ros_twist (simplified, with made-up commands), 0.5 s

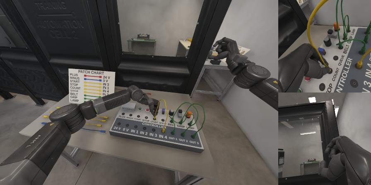R 634 -381 1266, 88 44 -19, 41 -47 78, 12, tips 17 28 107, 17 67 108, 6 43 74, -10 40 66, -21 39 60. L 504 -110 901, -24 -20 -95, -60 80 -2, 0, tips 15 -36 125, 16 -53 126, 6 -45 63, -10 -43 56, -22 -42 51. Base. Head 0 34. Camera 107 -3 1383, 79 0 -61, 0 -100 0

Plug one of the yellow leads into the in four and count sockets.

right_twist: {linear: {x: 0.000, y: 0.000, z: 0.000}, angular: {x: 0.00, y: 0.00, z: 0.00}}
right_gripper: {position: 0.012}
right_thumb: {thumb_x: 0.000, thumb_y: 0.000, thumb_z: 0.000}
right_index: {index_x: 0.000, index_y: 0.000, index_z: 0.000}
right_middle: {middle_x: 0.000, middle_y: 0.000, middle_z: 0.000}
right_ring: {ring_x: 0.000, ring_y: 0.000, ring_z: 0.000}
right_little: {little_x: 0.000, little_y: 0.000, little_z: 0.000}
left_twist: {linear: {x: 0.000, y: 0.000, z: 0.000}, angular: {x: 0.00, y: 0.00, z: 0.00}}
left_gripper: {position: 0.000}
left_thumb: {thumb_x: 0.000, thumb_y: 0.000, thumb_z: 0.000}
left_index: {index_x: 0.000, index_y: 0.000, index_z: 0.000}
left_middle: {middle_x: 0.000, middle_y: 0.000, middle_z: 0.000}
left_ring: {ring_x: 0.000, ring_y: 0.000, ring_z: 0.000}
left_little: {little_x: 0.000, little_y: 0.000, little_z: 0.000}
cmd_vel: {linear: {x: 0.000, y: 0.000}, angular: {z: 0.000}}
head: {pan: 0.00, tilt: 0.00}
